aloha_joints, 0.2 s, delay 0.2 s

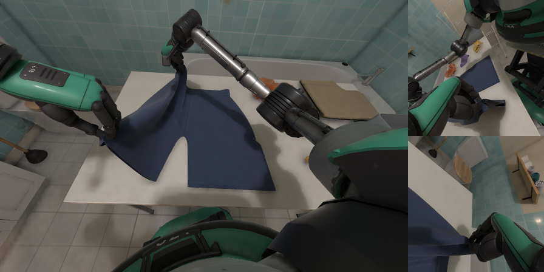R joints 67 22 -45 76 34 -70 -11, 695 -133 130, 26 -32 -91, 79 62 1, 0, tips 16 33 124, 21 48 125, 3 47 126, -12 48 122, -27 49 109. L joints 54 39 -25 125 98 -102 -25, 349 96 226, -2 0 -100, 13 99 0, 0, tips 16 -42 124, 22 -56 126, 2 -53 127, -13 -47 122, -27 -49 110. Torso joints 229. Base. Head -20 49. Camera 133 -26 467, 51 -23 -83, -34 -94 5
[0.937, 0.678, -0.442, 2.188, 1.707, -1.777, -0.443, 0.00, 0.016, -0.042, 0.124, 0.022, -0.056, 0.126, 0.002, -0.053, 0.127, -0.013, -0.047, 0.122, -0.027, -0.049, 0.110, 1.169, 0.383, -0.786, 1.322, 0.588, -1.218, -0.189, 0.00, 0.016, 0.033, 0.124, 0.021, 0.048, 0.125, 0.003, 0.047, 0.126, -0.012, 0.048, 0.122, -0.027, 0.049, 0.109, 0.229, 0.000, 0.000, 0.000, -0.352, 0.851]

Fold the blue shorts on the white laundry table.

[0.899, 0.744, -0.370, 2.149, 1.751, -1.799, -0.527, 0.00, 0.021, -0.083, 0.098, 0.019, -0.031, 0.113, 0.005, -0.037, 0.118, -0.012, -0.047, 0.122, -0.028, -0.049, 0.110, 1.216, 0.278, -0.815, 1.207, 0.553, -1.186, -0.183, 0.00, 0.021, 0.075, 0.101, 0.018, 0.024, 0.112, 0.006, 0.035, 0.118, -0.012, 0.048, 0.122, -0.027, 0.049, 0.109, 0.230, -0.012, -0.027, -0.010, -0.353, 0.851]
